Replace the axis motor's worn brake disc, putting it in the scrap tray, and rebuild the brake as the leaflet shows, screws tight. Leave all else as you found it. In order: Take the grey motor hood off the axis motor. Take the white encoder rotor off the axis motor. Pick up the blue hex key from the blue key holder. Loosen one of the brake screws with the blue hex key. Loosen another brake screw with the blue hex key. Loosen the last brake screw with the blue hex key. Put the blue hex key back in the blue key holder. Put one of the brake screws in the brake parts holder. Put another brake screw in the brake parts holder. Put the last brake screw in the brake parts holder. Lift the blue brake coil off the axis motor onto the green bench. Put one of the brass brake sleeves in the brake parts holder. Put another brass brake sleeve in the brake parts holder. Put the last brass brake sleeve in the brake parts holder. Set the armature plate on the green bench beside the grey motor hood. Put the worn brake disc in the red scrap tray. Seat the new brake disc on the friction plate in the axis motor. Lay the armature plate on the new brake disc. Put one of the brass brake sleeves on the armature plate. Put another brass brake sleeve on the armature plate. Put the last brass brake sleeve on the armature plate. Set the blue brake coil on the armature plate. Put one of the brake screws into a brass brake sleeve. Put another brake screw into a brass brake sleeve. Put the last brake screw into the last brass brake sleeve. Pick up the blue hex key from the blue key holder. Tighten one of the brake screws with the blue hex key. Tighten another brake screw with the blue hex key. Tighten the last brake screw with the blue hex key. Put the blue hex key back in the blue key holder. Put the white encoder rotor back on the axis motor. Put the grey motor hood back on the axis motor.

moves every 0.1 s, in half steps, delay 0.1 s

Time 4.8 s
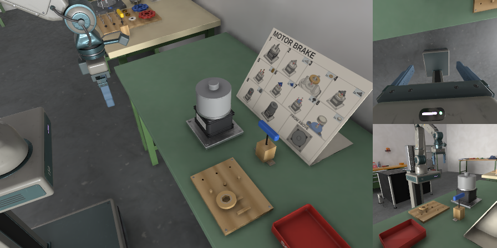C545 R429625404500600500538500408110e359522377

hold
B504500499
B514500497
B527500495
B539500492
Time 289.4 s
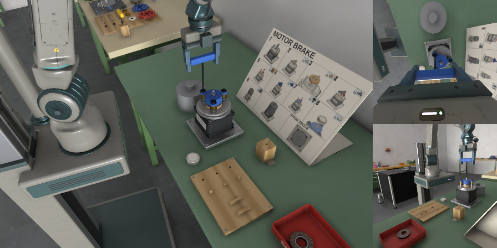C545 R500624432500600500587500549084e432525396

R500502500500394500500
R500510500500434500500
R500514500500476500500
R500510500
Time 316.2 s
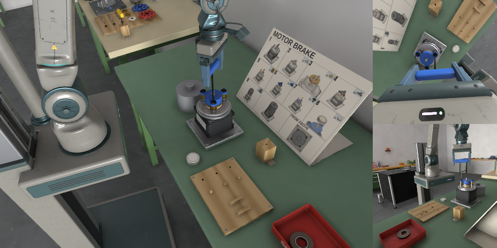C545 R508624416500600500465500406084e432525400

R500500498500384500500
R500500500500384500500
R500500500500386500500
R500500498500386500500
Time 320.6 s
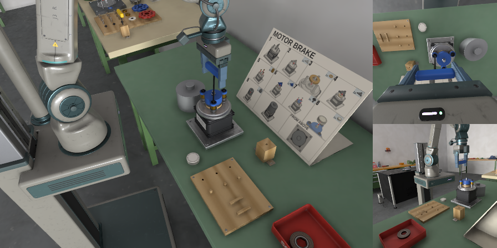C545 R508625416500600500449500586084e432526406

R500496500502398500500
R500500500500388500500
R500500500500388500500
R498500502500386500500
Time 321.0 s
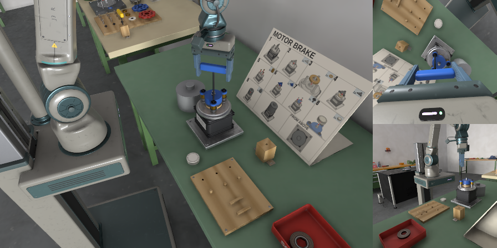C545 R508624416500600500404500528084e431526404

R500500502502386502500
R498500500500386502500
R500500500500386500500
R498500500502386500500
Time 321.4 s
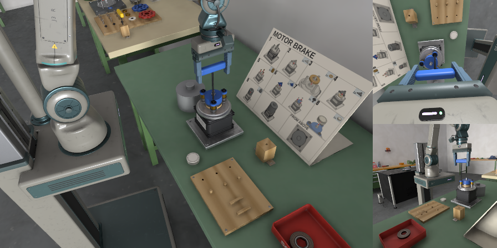C545 R508624417500600500416500446084e432526402

R498500500502386500500
R500500498500386500500
R500500498500384500500
R500500500500384500500
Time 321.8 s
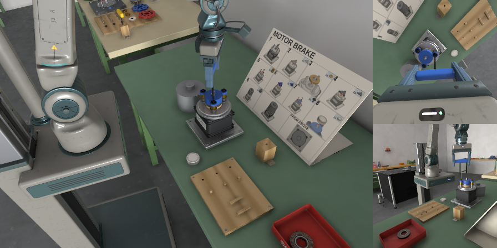C545 R508624416500600500486500401084e432525400

R500500498500386500500
R500500498500386500500
R500500498500386500500
R500500500500386500500
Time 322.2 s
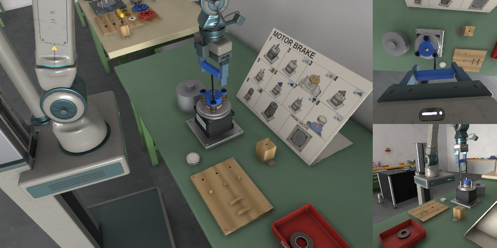C545 R508624416500600500567500425084e433525398

R500500500500386500500
R500500498500386500500
R500500498502384500500e500500500
R502498500502384500500
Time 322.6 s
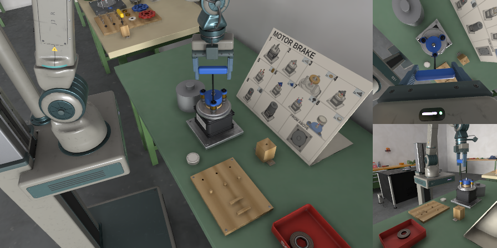C545 R508624416500600500600500502084e433525397

R502498502500386498500
R500502498500386498500
R500504498500394500500
R500510500500434500500
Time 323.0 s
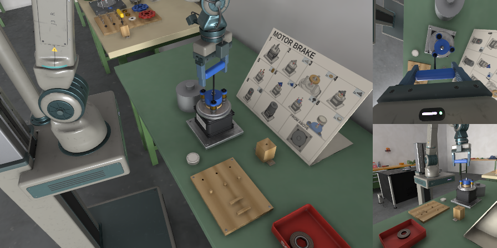C545 R508624416500600500564500577084e433525396

R500514500500476500500
hold
R500502500500500500500
hold
hold
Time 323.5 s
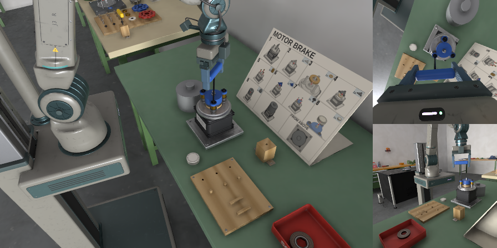C545 R508626416500600500547500588084e434526396

R500502500500546500500
R500502498500594500500
R498502500500612500500
R498502500500612502500
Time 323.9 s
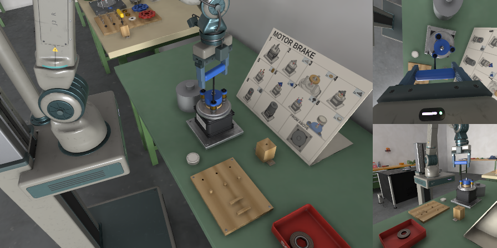C545 R508626416500600500580499559084e434526396

R498502500500612502500
R498502500500612502500
R498502500498612502500
R498502500498612502500
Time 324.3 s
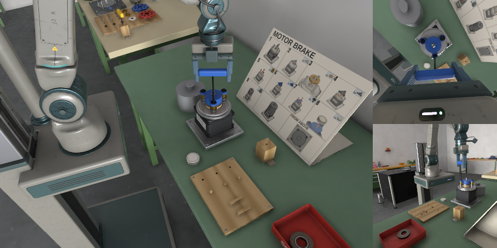C545 R508626416501600500598499479084e433526398

R498502500500612502500
R498502500500612502500
R498502500500612502500
R498502502500612502500
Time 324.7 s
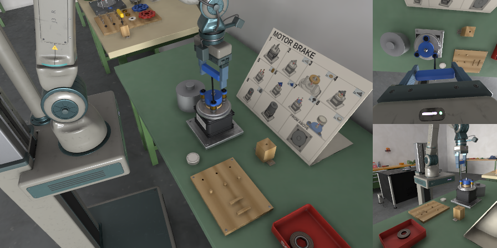C545 R508626416501600500550500413084e433526400

R498502502500612502500
R500500502500612502500
R500500502500612502500
R500500500500608500500
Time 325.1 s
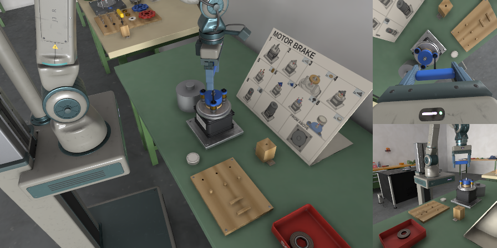C545 R508626416500600500468500405084e433526402

R498500500500588500500
R500500500500562500500
R500500500500534500500
R500500500500514500500
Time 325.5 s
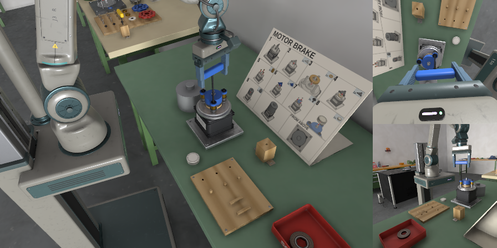C545 R508626416500600500422500437084e432526403

hold
hold
R500500502500522500500
R500500502500540500500
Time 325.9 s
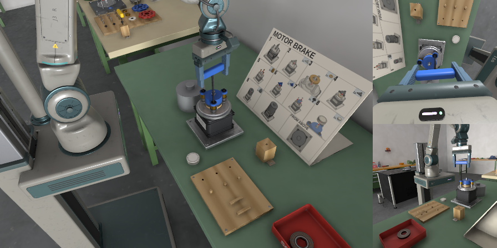C545 R508626416500600500420500440084e433526403

R500500502500542500500
R500500500500536500500
R500500502500524500500
R500500502500514500500
